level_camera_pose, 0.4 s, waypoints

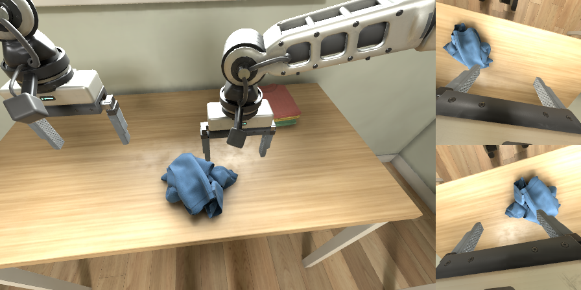R 38 339 276, 0 100 0, -100 0 -10, 110. L -232 268 250, 0 100 0, -100 0 -10, 110. Base. Head -6 49. Camera 1331, 0 75 66, 100 0 0
R509585319500600500400500490110 L442567313500600500400500490110 B500500500 E500500

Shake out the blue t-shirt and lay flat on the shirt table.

R507591321500600500400500490110 L441572311
